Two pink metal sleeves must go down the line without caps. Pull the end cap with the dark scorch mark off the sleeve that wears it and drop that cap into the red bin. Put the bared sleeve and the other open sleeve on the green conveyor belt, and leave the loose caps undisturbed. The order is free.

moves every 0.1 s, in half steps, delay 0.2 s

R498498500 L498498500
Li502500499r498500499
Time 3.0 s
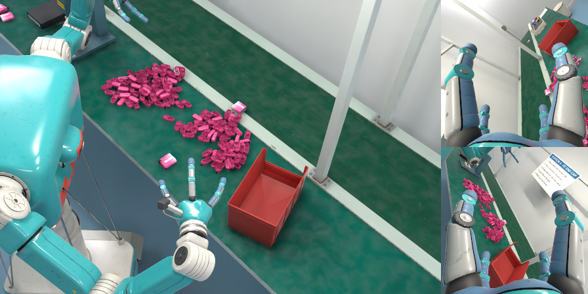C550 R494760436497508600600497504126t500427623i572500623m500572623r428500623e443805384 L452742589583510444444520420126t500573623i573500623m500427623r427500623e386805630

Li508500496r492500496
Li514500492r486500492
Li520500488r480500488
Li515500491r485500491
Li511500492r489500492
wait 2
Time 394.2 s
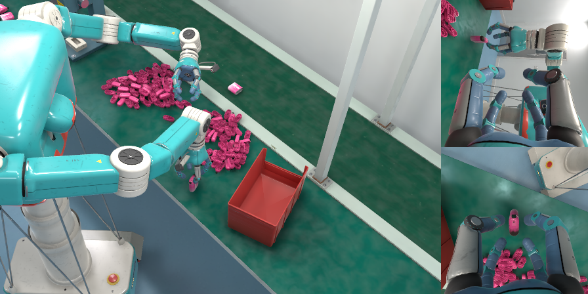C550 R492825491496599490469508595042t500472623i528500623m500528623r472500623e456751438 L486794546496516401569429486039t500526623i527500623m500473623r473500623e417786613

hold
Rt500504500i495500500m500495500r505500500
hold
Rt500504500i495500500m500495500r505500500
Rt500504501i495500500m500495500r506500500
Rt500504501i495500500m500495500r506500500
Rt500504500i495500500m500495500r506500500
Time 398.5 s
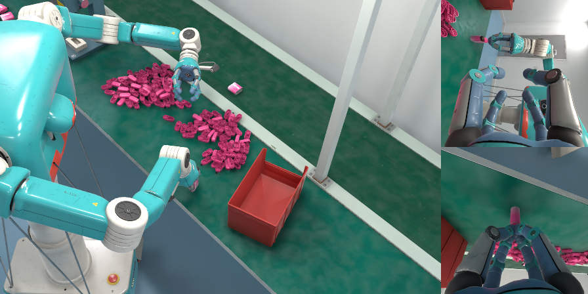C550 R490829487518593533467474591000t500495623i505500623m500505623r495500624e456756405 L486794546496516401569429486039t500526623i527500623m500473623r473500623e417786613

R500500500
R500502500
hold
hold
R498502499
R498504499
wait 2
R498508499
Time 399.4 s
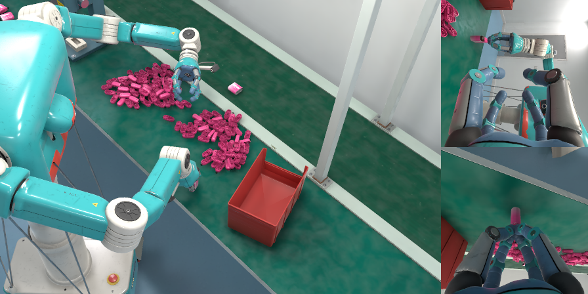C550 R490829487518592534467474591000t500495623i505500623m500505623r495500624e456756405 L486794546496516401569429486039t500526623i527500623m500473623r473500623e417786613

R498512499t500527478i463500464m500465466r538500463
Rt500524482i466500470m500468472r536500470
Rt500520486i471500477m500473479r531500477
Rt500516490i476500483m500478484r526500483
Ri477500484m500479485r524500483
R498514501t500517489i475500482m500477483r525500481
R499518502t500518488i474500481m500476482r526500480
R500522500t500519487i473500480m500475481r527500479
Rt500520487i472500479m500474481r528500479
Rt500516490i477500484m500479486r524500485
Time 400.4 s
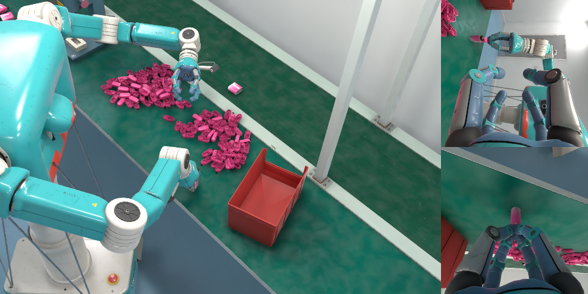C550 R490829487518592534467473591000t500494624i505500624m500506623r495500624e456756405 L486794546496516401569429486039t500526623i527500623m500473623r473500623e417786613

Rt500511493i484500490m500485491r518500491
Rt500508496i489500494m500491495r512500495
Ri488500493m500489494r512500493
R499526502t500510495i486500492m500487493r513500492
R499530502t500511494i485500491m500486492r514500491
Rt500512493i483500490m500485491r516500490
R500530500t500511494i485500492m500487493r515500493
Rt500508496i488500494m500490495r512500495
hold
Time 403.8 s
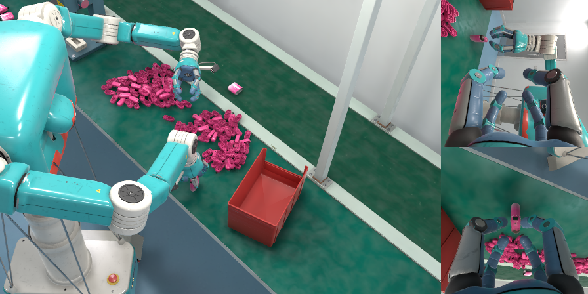C550 R492826490510598519469485594035t500475623i524500623m500523623r476500623e458752416 L486795546496516401569429486039t500526623i527500623m500473623r473500623e417786613

R501492511481500509500
R498494506490500506500
hold
R500498500498500499500
hold
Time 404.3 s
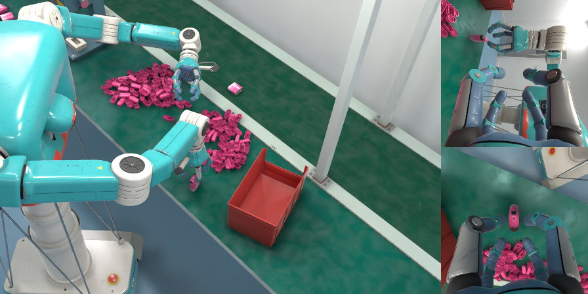C550 R493824492500600500469500595042t500473623i528500623m500527623r473500623e458750432 L486795547496516401569429486039t500526623i527500623m500473623r473500623e417786613

R498496499500500500500
R498496499
hold
R498502499
R498512499498500501500
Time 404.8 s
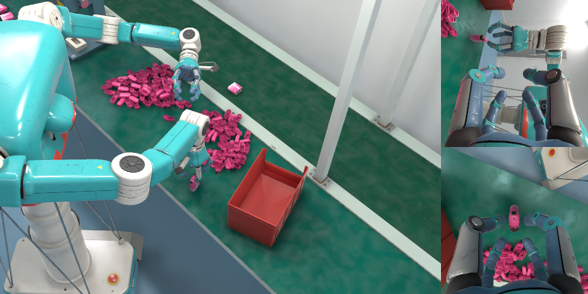C550 R493824492500600499469501595042t500473623i528500623m500527623r473500623e458750433 L486795546496516401569429486039t500526623i527500623m500473623r473500623e417786613

R499518498
R501518498496500501500
R501518498496500501500
R498520499498500501500
R498514499498500501500
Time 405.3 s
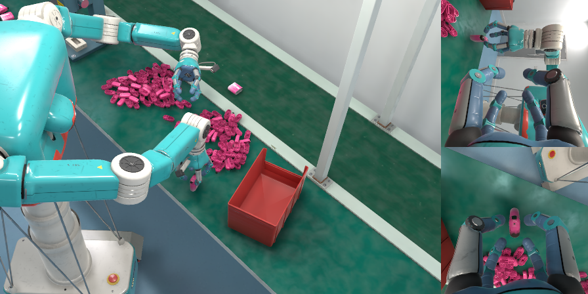C550 R493828492499600497469502595042t500473623i528500623m500528623r473500623e457753435 L486795546496516401569429486039t500526623i527500623m500473623r473500623e417786613

R498504499
R500498500
hold
hold
hold
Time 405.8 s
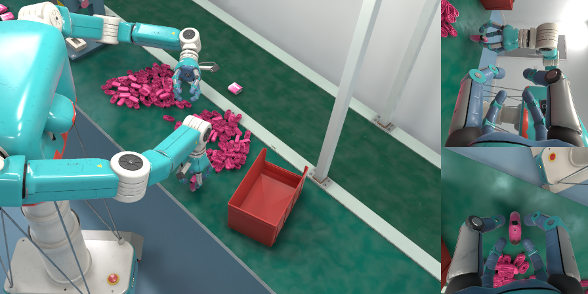C550 R493832492498600495469504595042t500473623i528500623m500528623r473500623e456755438 L486795546496516401569429486039t500526623i527500623m500473623r473500623e417786613

Rt500505500i496500500m500497500r504500500
Rt500506500i495500500m500496500r505500500
Rt500506500m500496500
Rt500506500i495500500m500496500r505500500
Rt500506500i495500500m500496500r505500500
Rt500506500i495500500m500496500r505500500
Rt500506500i495500500m500496500r505500500
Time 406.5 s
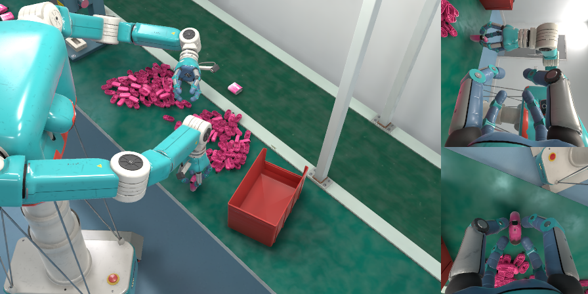C550 R493832492498600495469504595029t500480623i522500623m500523623r478500623e456755438 L486795546496516401569429486039t500526623i527500623m500473623r473500623e417786613

Rt500502499i498500499m500498499r502500499
R498496499t500512493i482500491m500482492r517500491
Rt500523484i468500478m500468479r531500478
Rt500529478i462500468m500461469r538500469
Rt500527480i464500470m500463470r536500471
Rt500526481i464500471
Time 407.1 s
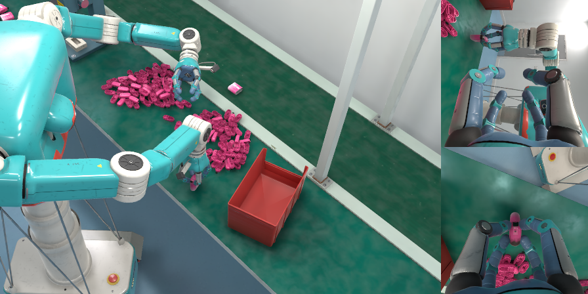C550 R493832492498600495469504595021t500486622i517500622m500520622r483500622e456755437 L486795546496516401569429486039t500526623i527500623m500473623r473500623e417786613

Ri465500472m500462470
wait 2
R498472499
R498450501502498499500e512466485
R494446507511494497500
R491454512520488495500
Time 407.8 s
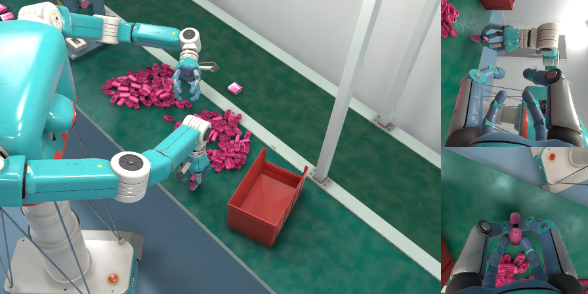C550 R493830492498600495469504595020t500487622i517500621m500520622r483500622e456754437 L486795546496516401569429486039t500526623i527500623m500473623r473500623e417786613

R488462515526486495500
R487468519529484493500 L499498496
R485476519529482491500 L496508482504500499500
R485478519531482492500 L495522464508500500500
R485480519533482492500 L496536445513500499500
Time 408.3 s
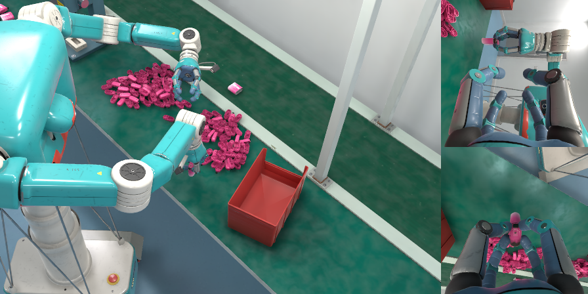C550 R491819496502599514459488590020t500487622i517500621m500520622r483500622e459748425 L486795546496516401569429486039t500526623i527500623m500473623r473500623e417786613

R485480519531482492500 L497544433515500500500
R486480521531482492500 L496546431515498500500
R487482519531482492500 L495542434515498500500
R485482517529484493500 L496534447513500499500
R488482515527486493500t500525482i465501472m500462469r536501471e492518475 L498522462509500498500
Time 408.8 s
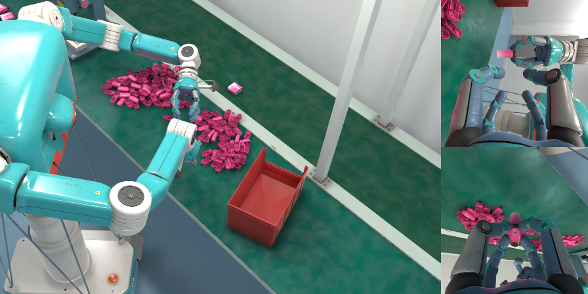C550 R487814502504590543443467575020t500487622i517500621m500520622r483500622e458753413 L486806531496527404569431478039t500526623i527500623m500473623r473500623e419790608

R490486516522488494500 L499510481
R491490510516490496500i465501472r536501471 L497500495
R495492505i465501472r536501471
Ri465501472r536501471 L498496501502500501500
Ri465501472m500462468r536501471
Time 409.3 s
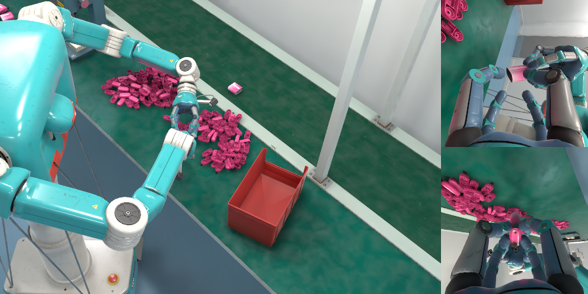C550 R484811506502578563432455558020t500486622i517500621m500520622r483500622e456758407 L485812522497533406569433474039t500526623i527500623m500473623r473500623e421791604

Ri465501472r536501471
Ri465502473r536501471 L499498498
Ri465502473r536502471 L497500489496500499500
Ri465502473r536502471 L496502478494500498500
Ri465502473r536502471 L496502476494500498500
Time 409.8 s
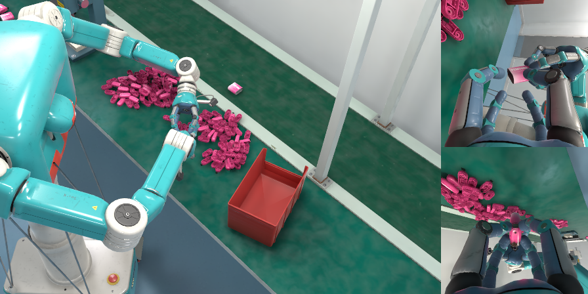C550 R484810507502577563432455557020t500486622i517500621m500520622r483500622e455759407 L485812522497534406569433473039t500526623i527500623m500473623r473500623e421791604

Ri465502473r536502471 L497502474494500498500
Ri465502473r536502471 L494502476494498498500
Ri465502473r536502471 L494502478496498499500
Ri465502473r536502471 L496500484498500499500
Ri465502473r536502472 Lt500501500
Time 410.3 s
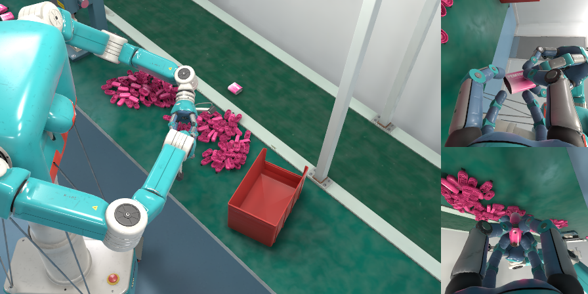C550 R484810507502577563432455557020t500486622i517500621m500520622r483500622e456758407 L484814515498529404569431478039t500526623i527500623m500473623r473500623e421794600

Ri465502473r536502472
Ri465502473r536502471 Lt500502501
Ri465502473r536502471 Li497500500m500504500r504500500
Ri465502473m500462467r536502471 Li496500500
Ri465502473r536502471 Li496500500
Ri465502473r536502471 Lt500494498i491500497m500509496r510500496
Ri465502473r536502471 Lt500501500i498500500m500501500r501500500
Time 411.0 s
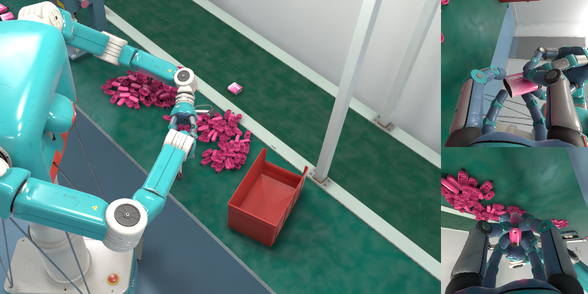C550 R484810506502577563432455557020t500487622i517500621m500520622r484500622e456758407 L484814514498528404569431478036t500526623i525500623m500476623r476500623e421795599

Rt500525483i465502473r536502471 Lt500492497i489500495m500511495r512500495
Ri465503473r536502471 Lt500488495i481500491m500517492r517500492
Ri465503473r536502471 Lt500484493i476500488m500522488r522500488
Ri465503473m500461467r536503471 Lt500489495i482500491m500515492r514500492
Ri465503473m500462468r536503471 L500496500r514500492
Ri465503473r536503471 L500494500i483500492m500515493
Ri465503473m500462467r536503471 Lt500492497i487500494m500511495r511500495
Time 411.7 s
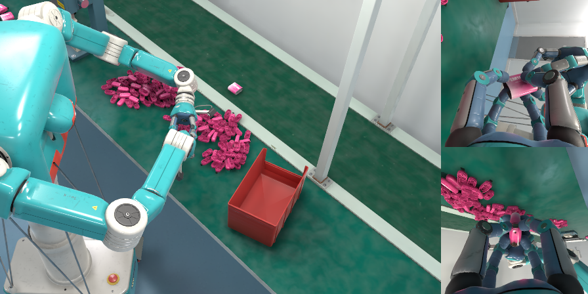C550 R484810507502577563432455557020t500486622i517500621m500520622r483500622e456759407 L484814514498528404569431478025t500521621i520500621m500483620r484500621e421795599

Ri465503473m500461467r536503471 L501492498i486500494
Rt500524483i465503473r536503471 Lt500485493i477500487m500521488r520500488
Ri465503473r536503471 L498494499498500499500t500482490i473500483m500525484r524500484
R498500501500500500500i465503473m500462467r536503471 L498496499t500479488i469500479m500529480r528500480
R498500501i465503473r536503471 Lt500477486i467500476m500531477r531500476
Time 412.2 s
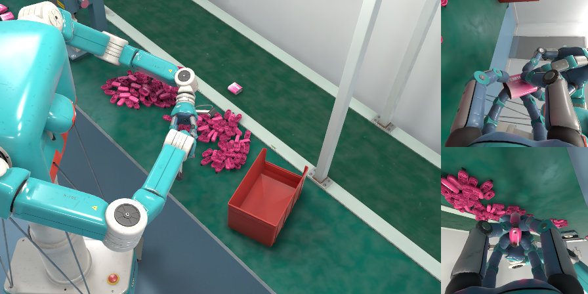C550 R484810506502577563432455557020t500486622i517500621m500520622r483500622e456758407 L485814514497528404569431478025t500521621i520500621m500483621r484500621e422795599

Ri466503474r536503471 Lt500476485i465500474m500533474r532500474
Ri466503474r536503471
Ri466503474r536503471
Ri466503474r536503471 Lt500477486
Ri466503474r536503471
Ri466503474r536503471
Ri466503474r536503471 Lt500479488i468500478m500530478r530500477
Ri466503474r536503471 Lt500485492i475500486m500524485r524500485
Ri466503474r536503471 Lt500488495i480500490m500519490r519500489
Ri466503474r536503471 Lt500491496i484500492m501516492r515500491
Ri466503474r536503471 L498494499t500493497i486500494m501513494r513500493
Ri466503474m500461466r536503471 L499492498t500494498i489500495m501511495r510500495
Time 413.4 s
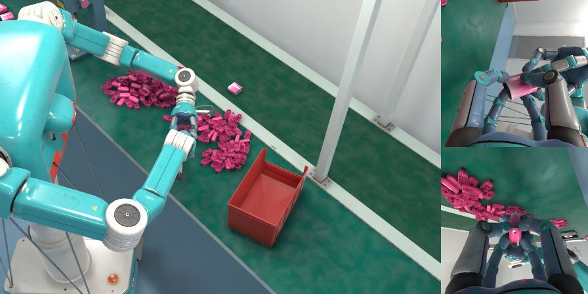C550 R484810506502577564431455557020t500486622i517500621m500520622r483500622e455759407 L485814514497528404568431478024t500521621i519500621m500483621r484500621e422795599

Ri466503474r536503471 L498492493t500495498i491500496m501509496r508500496
Ri466503474r536503471 Lt500496499i492500497m501507497r507500497
Rt500524484i466503474r536503471 L497492495t500497498i493500497m501506497r506500497
Ri466503474r536503471 Lt500494497i488500495m501510495r509500495
Ri466503474r536503471 Lt500485493i476500487m501522487r521500487
Ri466503474r536503471 Lt500476485i465500474m501533474r532500474
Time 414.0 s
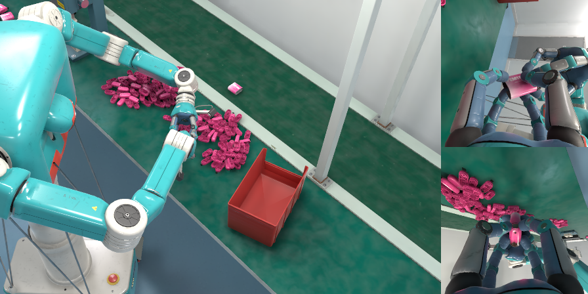C550 R484810506502577564432455557020t500486622i517500621m500520622r483500622e455758406 L485814514498528404569431478025t500522622i521500622m500483621r484500621e422795599

Ri466503474r536503471 Li465500474m501533474
Ri466503475r536503471 Lr533500474
Ri466503475r536503471 Lm501533474
Ri466504475r536503471 Lt500478486m501533474
Ri466504475r536503471
Ri466504475r536503471
Ri466504475r536503471
Ri466504475r536503471
Ri466504475r536503471
Ri466504475r536503471
Rt500524484i466504475r536503471
Ri466504475m500461465r536503471
Ri466504475r536503471 Lt500483491i473499483m501527482r527499482
Ri466504475r536504471 Lt500494497i490500495m500510495r510500495
Ri466504475r536504471 Lt500501500i501500500m500499500r499500500
Ri466504475r536504471 Lt500502500i502500500m500498500r498500500
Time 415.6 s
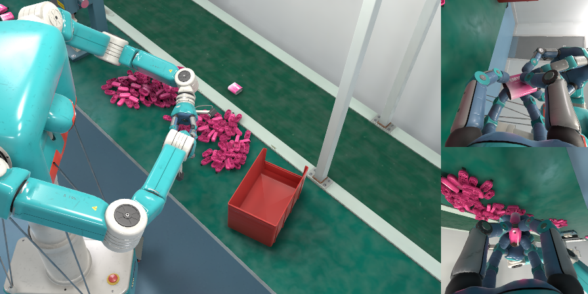C550 R484810506502577564431455557020t500486622i516500621m500519622r483500622e455758406 L485814514497528404569431478023t500520621i519500621m500483621r484500621e422795599

Ri466504475r536504471 Lt500502500i502500500m500497500r497500500
R497500503i466504475r536504471 Lm500499500
Ri466504475r536504471
Ri466504475r536504471 Lt500503501
Rt500523484i466504475r536504471
Ri466504475r536504471
Ri466504475r536504471 Lt500504501
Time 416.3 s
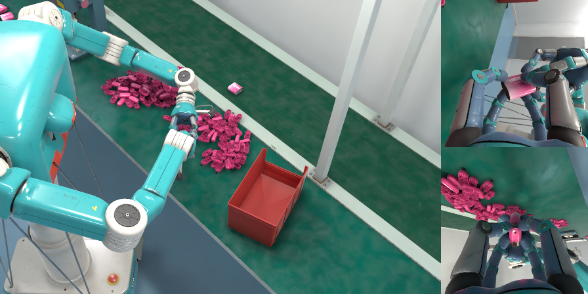C550 R484810506502577564432455557020t500486622i517500622m500520622r483500622e455758406 L485814513498528404569431478029t500522620i523500622m500480621r480500621e422795599

Ri466504475r536504471
Ri466504475r536504471
Ri466504475r536504471 Lt500505502
Ri466504475r536504471
Ri466504475r536504471 Lt500508504i499500502m500496502r499500503
Ri466504475m500461464r536504471 Lt500507503r500500502
Rt500523485i466504475r536504471 Lt500506503i498500501m500496502r501500502
Ri466504475r536504471 Li501500500r504500500
Ri466504475r536504471 Lr505500500
Ri466504475r536504471 Lr505500500
Ri466504475r536504471 Lt500497500i490500497m500509497r509500496
Ri466504475r536504471 Lt500486494i473500486m500526487r524500485
Ri466504475r536504471 Lt500476486i463500474m500537474r535500471
Ri466504475r536504471 Lt500475484i463500472m500533475r537500468
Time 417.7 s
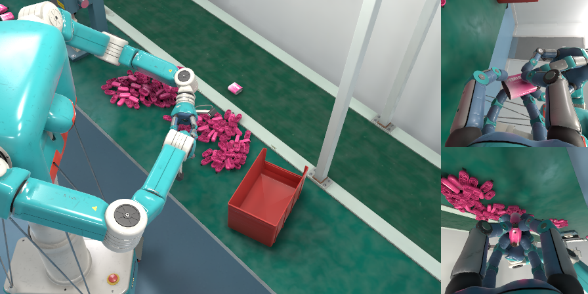C550 R484810506502577564432455557020t500486622i517500622m500520622r483500622e455758406 L485813514498528404569431479029t500521621i521500623m500479622r483500623e422795599

Ri466504475r536504471 Lt500476485m500532476
Ri467504476r536504471 Lt500477485i465500473
Ri467504476r536504471
Ri467504476r536504471
R498496499i467504476r536504471 L498498501
R497494497i467504476r536504471 L497500503
R499494498i467504476r536504471 L497502503
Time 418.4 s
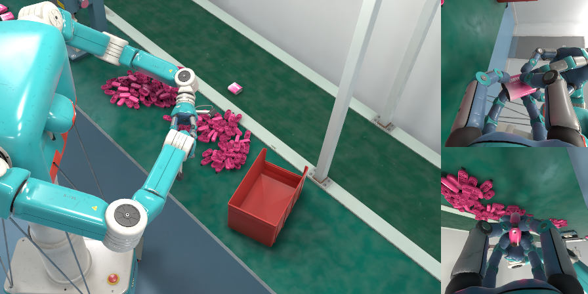C550 R484810506502577564431455557020t500486622i516500621m500519622r483500622e455758406 L485813513497527404569431478023t500519620i518500621m500483621r484500622e422795599

Ri467505476r536504471 L499502504
Ri467505476r536504471
Ri467505476r536504471 Li465501474m499532476r537501468
R499492498500500500500i467505476r536504471
R499492498500494494500i467505476r536504471 Li465501474m499532477r537501468
R499494498501488490500i467505476r536504471 Li465501474m499531477r537501468
R499494498500490492500i467505476m500461463r536504471 Li465501474m499531477r537501469
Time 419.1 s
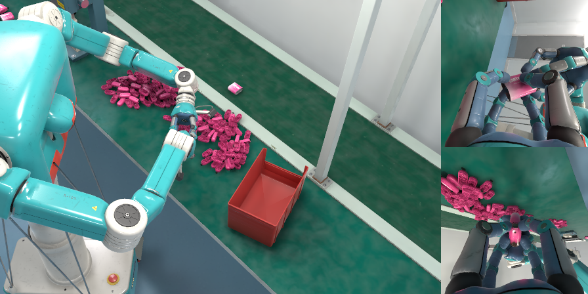C550 R484810506502577563431455557020t500486622i516500622m500519622r483500622e455758406 L485813513497527404568430478023t500519620i518500621m500483621r484500622e422795599

Ri467505475m500460461r536504470 Lt500478486i465502474m499532476r537501468
Rt500522485i466505475r536504470 Li465502474m498532476r537502468
Ri466505475m500461462r536504470 Li465502474m498532476r537502468
R499492498501498498500i466505475m500461463r536504470 Li465502474m498531476r537502468
R498492499500492494500i466505475r536504470 Li465502474m498531476r537502468
R498494499499488487500i466505475m500461462r536504470 Li465502474m498531476r537502468
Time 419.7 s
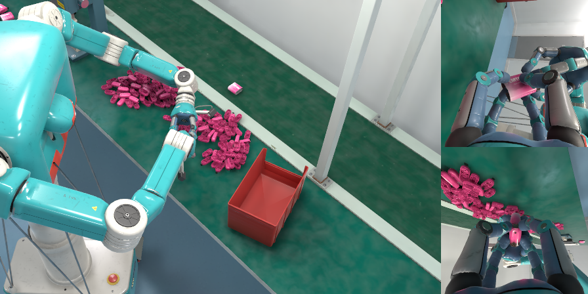C550 R484810506502577563426459553019t500487622i517500622m500519622r483500622e455758406 L485813513497527404568430478022t500519620i518500621m500483621r484500622e422795599

R498492499501490490500t500521486i466505475m500461463r536504470 Li465502474m498532476r537502468
Ri466505476r537504470 Li465502474m498532476r537502468
Ri467505476r537504470 Li465502474m498532476r537502468
Rt500520487i467505476r537505470 Li465502474m498531476r537502468
R498492499501498498500i467505475r537505469 Li465502474m498531476r537502468
R498492499500492494500i467505475r537505469 Li465502474m498531476r537502467
R498492499499486489500i467505475r537505469 Li466502474m497531476r537502467
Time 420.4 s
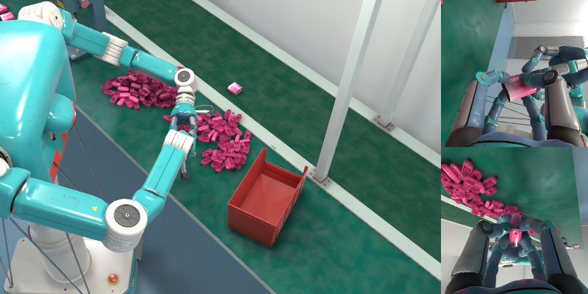C550 R484810506503577564420463548018t500488622i516500622m500519622r483500622e455758406 L485813513498527404568430479022t500519620i518500621m500483621r484500622e421795599

R498492499501488490500i467505475r537505469 Li466502474m497531476r537502467
Ri467505476m499461463r537505469 Li466502474m497531476r537502467
R496492499501498498500t500518488i467505476r537505469 Li466502475m497531477r537502468
Ri467505476m499461463r537505469 Li466502475m497531476r537502467
R496492499500500500500i467505476m499461463r537505469 Li466502475m497531476r537502467
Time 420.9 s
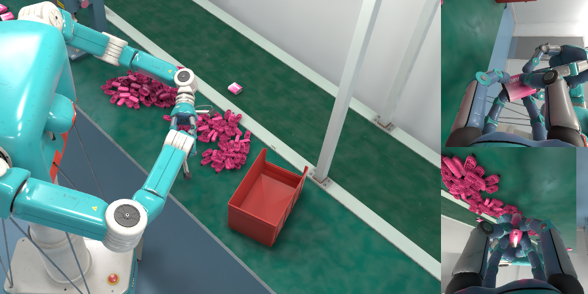C550 R484810506503577564416468543017t500489621i516500622m500519622r483500622e455758406 L484813513498527404568430479022t500518620i518500621m500483621r484500622e421795599

R496492499500508508500i467505475r537505468 Li466502475m497531476r537502467
R496492499500518515500i467506476m499461463r537505468 Li466503475m497531476r537502467
R496492499501524519500i467506476m499462464r537505468 Li466503475m497531477r537502467
R496492499502526521500i468506476r537505468 Li466503475m497531477r537502467
R498494499502526521500i468506477m499461464r538505467 Li466503475m497531477r537502467
R498494499502526521500i469506477m499461463r538505467 Li466503476m497531477r537502467
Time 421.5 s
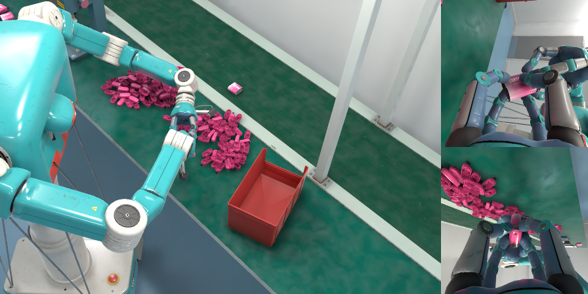C550 R484810506502577563425460552018t500488622i515500621m500519622r483500622e455759406 L484813513497527404568430479022t500519620i518500621m500483621r484500622e421795599

R498492499502526523500i470506478m499461463r537505467 Li466503475m497531477r537503467
R498492499502524521500i474506481m499461464r537505469 Li466503475m497530477r537503467
R499492502501516513500i475506481m499461463r537505468 Li466503475m497530477r537503467
Ri477506482m499461463r537505468 Li466503476m497530478r537503468
Rt499518488i477507483m498461463r537505468 Li466503476m497530478r537503468
